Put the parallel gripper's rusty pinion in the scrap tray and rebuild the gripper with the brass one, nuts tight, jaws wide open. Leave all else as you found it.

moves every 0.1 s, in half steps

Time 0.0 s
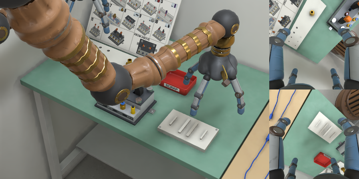C541 R567733508500600500426500568195t500390679i609500679m500609679r391500679e484667444 L455710592500600500574500432195t500610679i610500679m500390679r390500679e390672516

R498498498 L498498498
L498498500500502500500
L500498502502506500500
L502500504504512502500
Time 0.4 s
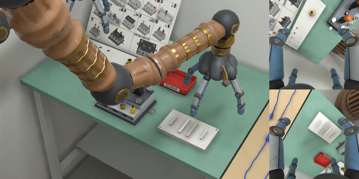C541 R567733508500600500426500568195t500390679i609500679m500609679r391500679e484667444 L455710593500600501572500431195t500610679i610500679m500390679r390500679e390672517

L503500506506520503500
L505500509506524503500
L507500511508528503500
L507500511508530505500
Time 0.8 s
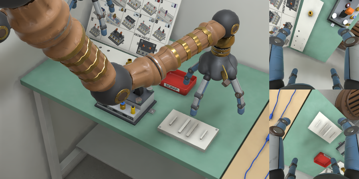C541 R567733508500600500426500568195t500390679i609500679m500609679r391500679e484667444 L456710595498600506556506418195t500610679i610500679m500390679r390500679e390672517

L507500511508532505500
L507500511508532503500
L505500511508530503500
L505500511508530505500
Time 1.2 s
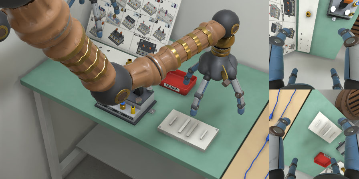C541 R567733508500600500426500568195t500390679i609500679m500609679r391500679e484667444 L458711598497599511537512408195t500610679i610500679m500390679r390500679e390671518

L507500511508530505500
L507500511508530503500
L507502513510530503500
L507502513510530503500
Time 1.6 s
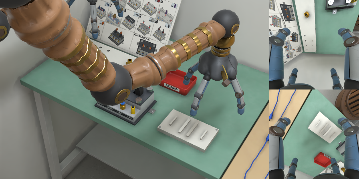C541 R567733508500600500426500568195t500390679i609500679m500609679r391500679e484667444 L460711602497598519511519403195t500610679i610500679m500390679r390500679e390671519

L505500513508530503500
L505500511508530505500
L507500511508530505500
L507500511508530503500
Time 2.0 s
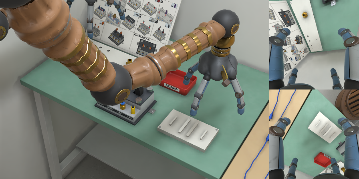C541 R567733508500600500426500568195t500390679i609500679m500609679r391500679e484667444 L462712604498597524490524403195t500610679i610500679m500390679r390500679e389672519

L505502513508532503500
L503502512508532503500
L505500513508530503500
L505500513508530503500
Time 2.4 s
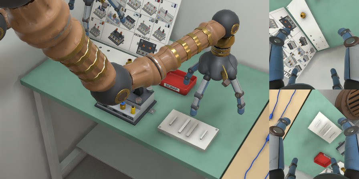C541 R567733508500600500426500568195t500390679i609500679m500609679r391500679e484667444 L464712608503595530464529411195t500610679i610500679m500390679r390500679e387672519

L505500513510530503500
L505500511510530503500
L507500509508530505500
L505500511508530505500
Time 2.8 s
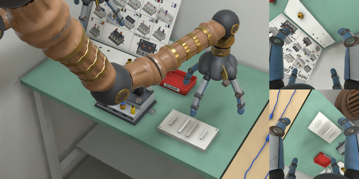C541 R567733508500600500426500568195t500390679i609500679m500609679r391500679e484667444 L466713611507594534443532424195t500610679i610500679m500390679r390500679e385673518

L505502513508530503500
L507502513508530503500
L505500513508530503500
L505500513508530503500
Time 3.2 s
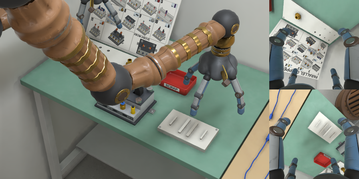C541 R567733508500600500426500568195t500390679i609500679m500609679r391500679e484667444 L467713614512592537428534439195t500610679i610500679m500390679r390500679e384673519

L505502513508532503500
L505502513508532503500
L505502513508530505500
L507500511508530505500
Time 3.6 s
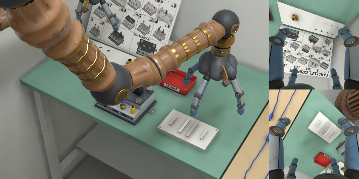C541 R567733508500600500426500568195t500390679i609500679m500609679r391500679e484667444 L469714617519590538413534463195t500610679i610500679m500390679r390500679e382673519

L507500511508530503500
L505500511508528503500
L503500508506526503500
L501500508506520501500
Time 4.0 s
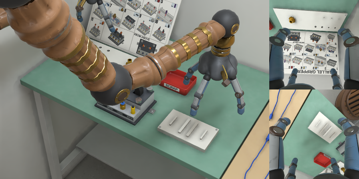C541 R567733508500600500426500568195t500390679i609500679m500609679r391500679e484667444 L471714620525589538407533484195t500610679i610500679m500390679r390500679e381673520

L499498506504512500500
L500498500502506500500
hold
hold
L498498498500500500500
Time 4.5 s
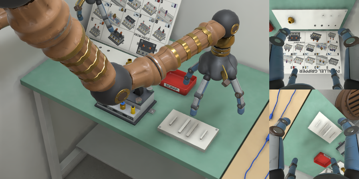C541 R567733508500600500426500568195t500390679i609500679m500609679r391500679e484667444 L471714621526588538406533489195t500610679i610500679m500390679r390500679e380673520

hold
hold
R496498496 L496498498 B501500500
R495498493 L495498493 B503500500
R491498491 L493498491 B505500500
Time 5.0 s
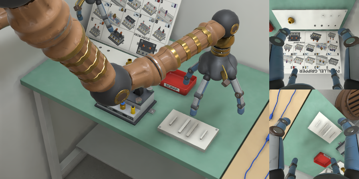C541 R567733508500600500426500568195t500390679i609500679m500609679r391500679e484667444 L471714621527588538406533489195t500610679i610500679m500390679r390500679e380673520

R489500489 L491500489 B507500500
R487500487 L487500487 B508500500
R487498485 L485498485 B510500500
R484498482 L484496482 B511500500
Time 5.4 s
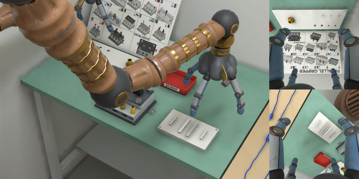C541 R567733508500600500426500568195t500390679i609500679m500609679r391500679e484669444 L471714621527588538406533489195t500610679i610500679m500390679r390500679e381675520

R482498480 L482500478 B512500500
R480500478 L480500478 B513500500
R478500474 L478498478 B515500500
R478498476 L478498476 B516500500
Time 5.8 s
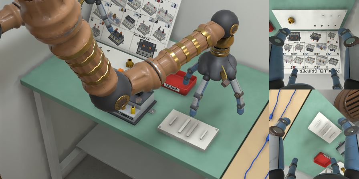C541 R566733507500600500426500568195t500390679i609500679m500609679r391500679e484672444 L471714621527588539406533489195t500610679i610500679m500390679r390500679e382677519

R478500476 L478500476 B516500500
R478500476 L478500476 B516500500
R476498474 L476498474 B516500500
R476498474 L476498474 B515500500
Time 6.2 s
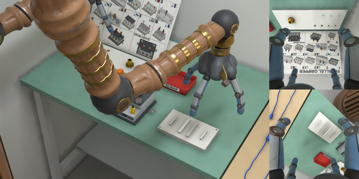C541 R567733508500600500426500568195t500390679i609500679m500609679r391500679e484675444 L471714621527588538406533489195t500610679i610500679m500390679r390500679e384679519

R478500476 L478498476 B515500500
R480498478 L478498476 B515500500
R480498478 L480500478 B514500500
R482500480 L482500480 B513500500
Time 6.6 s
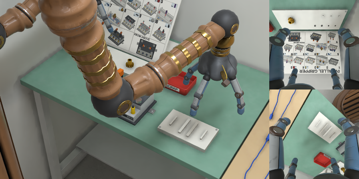C541 R567733507500600500426500568195t500390679i609500679m500609679r391500679e485677444 L471714620527588539406533489195t500610679i610500679m500390679r390500679e385680518

R482500482 L484498482 B512500500
R483498484 L485498485 B510500500
R487498485 L487498487 B508500500
R489498487 L487498487 B507500500
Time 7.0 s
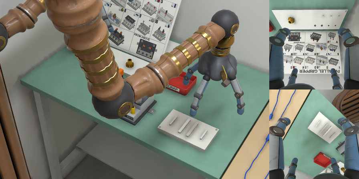C541 R567733507500600500426500568195t500390679i609500679m500609679r391500679e485678443 L471714621527588538406533489195t500610679i610500679m500390679r390500679e387681517

R491498491 L491498489 B505500500
R495498493 L495500493 B503500500
hold
hold
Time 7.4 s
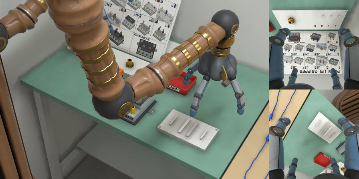C541 R567733507500600500426500568195t500390679i609500679m500609679r391500679e485679443 L471715620526588538406533488195t500610679i610500679m500390679r390500679e387681517

hold
L498498498
R498496500e503506506 Le503506508
Re505516507 Le505516511
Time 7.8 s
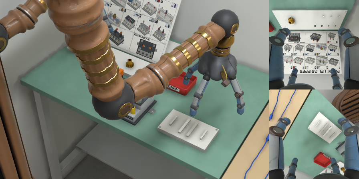C541 R566733507500600500426500568195t500390679i609500679m500609679r391500679e485679444 L471715620526588538406533488195t500610679i610500679m500390679r390500679e387682517

Re507524509 L498496500e507524513
R500498498e507528509 L500496498e507530515
Re507530511 Le506532517
R498498498e507530511 Le508532517
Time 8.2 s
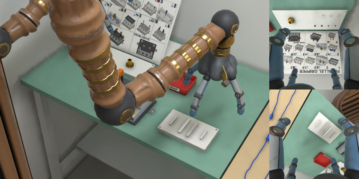C541 R567733507500600500426500568195t500390679i609500679m500609679r391500679e486686444 L471714620526588538406533488195t500610679i610500679m500390679r390500679e388688519

Re507526511 Le509528515
R498500498e507520509 L498500498e507520515
Re505512507 Le505512511
hold
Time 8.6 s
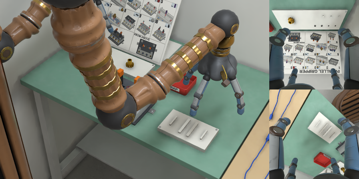C541 R567733507500600500426500568195t500390679i609500679m500609679r391500679e487691445 L471714620526588538406533488195t500610679i610500679m500390679r390500679e389693521

hold
hold
hold
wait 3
R490500501 L491500491t500498500i498500500m500502500r502500500e505502490
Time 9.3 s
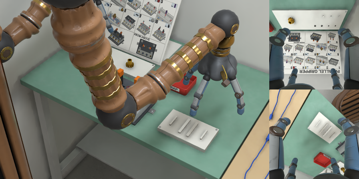C541 R566733507500600500426500568195t500390679i609500679m500609679r391500679e487691446 L471715620526588538406533488195t500610679i610500679m500390679r390500679e389693521

R482500504 L482500482t500493500i493500500m500507500r507500500
R469498509500502500500 L469502467t500488500i488500500m500512500r512500500
R457496512 L456502460t500489500i488500500m500511500r511500500
R446496515500502500500 L448506451t500492500i489500500m500511500r511500500
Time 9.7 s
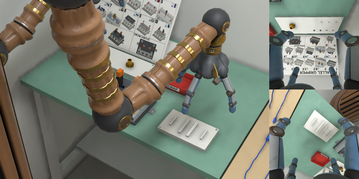C541 R560733510500600500427500568195t500390679i609500679m500609679r391500679e484692444 L465715614527588538406533489176t500598679i598500679m500402679r402500679e385694513

R442498519500504500500 L441508446t500495500i489500500m500511500r511500500
R442500521 L439508444t500495500i489500500m500511500r511500500
R442500521500502500500 L439508442t500494500i489500500m500511500r511500500
R440500521500504502500 L439508442t500493500i489500500m500511500r511500500
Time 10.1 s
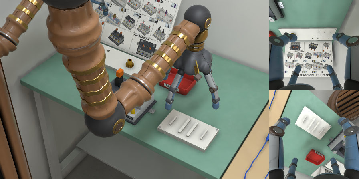C541 R546733515500600499429501570195t500390679i609500679m500609679r391500679e480693441 L450717601527588539406533489153t500589679i583500679m500417679r417500679e376695497

R438498522 L439506440t500492500i489500500m500511500r511500500
R438496520500502500500 L439506440t500491500i488500500m500512500r512500500
R438496520500502500500 L437506440t500491500i488500500m500512500r512500500
R438498522502504502500 L439506442t500491500i488500500m500512500r512500500
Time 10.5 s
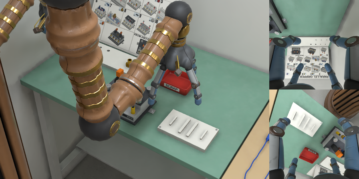C541 R534732519501600499430501572195t500390679i609500679m500609679r391500679e476693438 L438718589527588539406533489131t500580679i571500679m500429679r429500679e366692480

R440500523 L439506442t500491500i488500500m500512500r512500500e446474435
R438498520500502500500 L437506444t500491500i488500500m500512500r512500500e440470434
R438496518500502500500 L439506444t500489500i488500500m500512500r512500500e444466433
R444498519500502500500 L446504451t500488500i487500500m500512500r512500500e447466443
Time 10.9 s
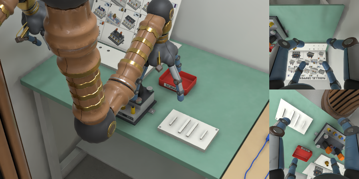C541 R519732525500600500432501574195t500390679i609500679m500609679r391500679e474694437 L424720576527588538406533489101t500566679i554500679m500445679r445500679e354685464

R454498518500502502500 L456502458t500488500i487500500m500513500r513500500e454468454
R465500513500502502500 L469502469t500487500i487500500m500513500r513500500
R477500508 L480502480t500487500i487500500m500513500r513500500
R490500503 L491502489t500487500i494500500m500506500r506500500
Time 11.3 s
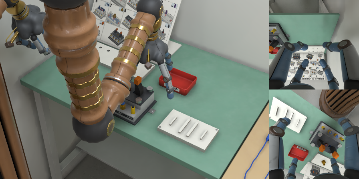C541 R512732527500600499433501574195t500390679i609500679m500609679r391500679e473694437 L417720570527588538406533488069t500549679i539500679m500460679r460500679e346679456

Lt500487500i494500500m500506500r506500500
Li498500499m500502499r502500499
Lt500492497i485500495m500515495r515500495
Lt500497500i498500500m500502500r502500500
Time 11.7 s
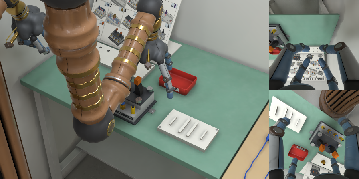C541 R512732528500600499433500574195t500390679i609500679m500609679r391500679e473694437 L418721570526588538406533488052t500538679i534500678m500466678r466500678e346679455

Lt500495498i495500498m500505498r505500498
R498498496 L498498498t500487495i486500493m500514493r514500493
L496498496t500501500i503500501m500498501r498500501
Lt500503502i508500503m500493503r493500503
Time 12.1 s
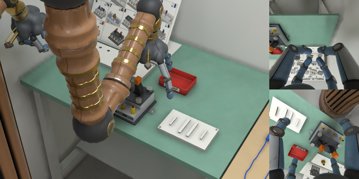C541 R512732527500600499433500574195t500390679i609500679m500609679r391500679e473694437 L417720570526588538406533488033t500529675i523500674m500477674r476500674e346679455

Lt500506504r489500505
hold
Li502500501m500498501
Ri503500499r497500499
Ri512500495r488500495
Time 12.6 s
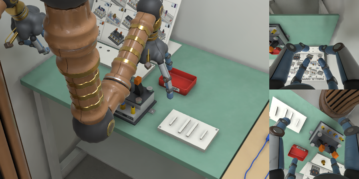C541 R512732527500600499433500574195t500390679i611500678m500609679r389500678e473694437 L417720570526588538406533488050t500535679i535500679m500465679r466500679e346679455

Ri521500490r479500490
Ri524500487r476500487
Ri520500487r480500487
Ri516500489r484500489
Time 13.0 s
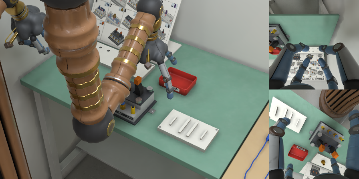C541 R512732527500600499433500574195t500390679i635500666m500609679r365500666e473694437 L417720570526588538406533488050t500535679i535500679m500465679r466500679e346679455

Ri511500491r489500491
hold
hold
R498498500502504500500t500505500m500495500
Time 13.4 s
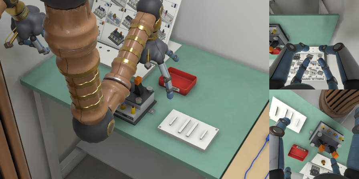C541 R512732527500600499433500574195t500390679i646500658m500609679r354500658e473694437 L417720570526588538406533488050t500535679i535500679m500465679r466500679e346679455

R498498500502510500500t500511500m500489500
R498500502500516500500t500512500m500489500
R495500506500520500500t500509500m500489500
R493498507500526500500t500506500m500489500
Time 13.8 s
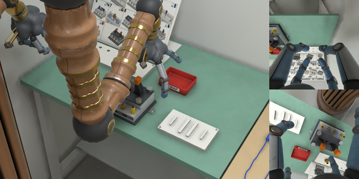C541 R512732528500600500442500582173t500403679i646500657m500597679r354500657e473694437 L417720569526588538406533488050t500535679i535500679m500465679r466500679e346679455

R493498507500530500500t500505500m500489500
R493498509500530500500t500505500m500489500
R493500509500530500500t500507500m500489500
R493500507500530500500t500508500m500489500
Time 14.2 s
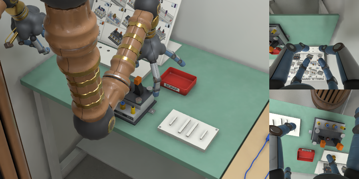C541 R510732531500600500466500594149t500412679i646500657m500581679r354500657e473693439 L417720570526588538406533488050t500535679i535500679m500465679r466500679e346679455

R493498507500530500500t500508500m500489500
R493498507502530500500t500508500m500489500
R493498507502530500500t500508500m500489500
R493498507500530500500t500508500m500488500
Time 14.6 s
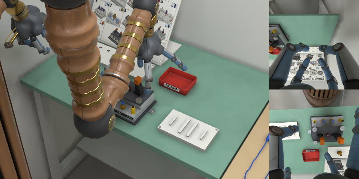C541 R509732533500600500489500599126t500423679i646500657m500568679r354500657e473693440 L417720570526588538406533488050t500535679i535500679m500465679r466500679e346679455

R493498509500530500500t500508500m500488500
R493498509500530500500t500508500m500488500
R493498507500530500500t500511500m500487500
R493498507500530500500t500512500m500487500
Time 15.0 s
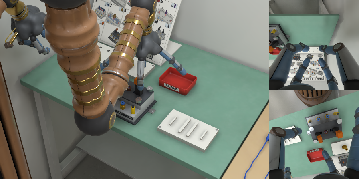C541 R508732535500600500510500600103t500432679i646500657m500555679r354500657e473693442 L417720570526588538406533488050t500535679i535500679m500465679r466500679e346679455

R493498507500530500500t500512500m500487500
R493498507502530500500t500513500m500493500
R493498507502530500500t500513499m500494499
R493498507500530500500t500513500m500495500
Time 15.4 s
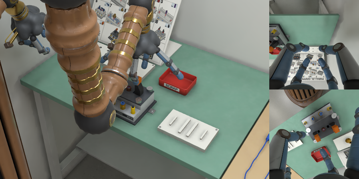C541 R506732538500600500536500593072t500451679i646500657m500543679r354500657e473693444 L417720570526588538406533488050t500535679i535500679m500465679r466500679e346679455

R493498507500530500500t500502499m500497499
R493498507500528500500t500508497i497500503m500485495r503500503
R493498505500524500500t500503500i500500501m500499500r500500501
R496498502500516500500
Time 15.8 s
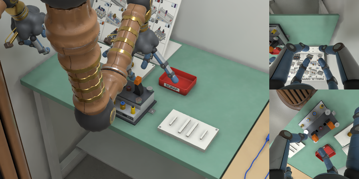C541 R505732539500600500554500584057t500458678i646500658m500535677r354500658e473692445 L417720570526588538406533488050t500535679i535500679m500465679r466500679e346679455

R498498500502510500500t500501501i501500499r499500499
Rt500504499i499500500m500494498r501500500
Rt500512495i497500502m500481492r503500502
R498498498500500500500t500501500i502500498m500499500r498500498
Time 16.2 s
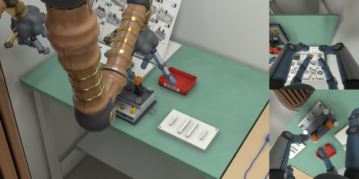C541 R505732540500600500556500583042t500465676i639500663m500527674r361500663e473692445 L417720570526588538406533488050t500535679i535500679m500465679r466500679e346679455

Rm500509503
R500500498t500493503i505500496m500515504r495500496
R500504498t500493502i505500496m500512502r495500496
R500508498t500495501i505500496r495500496
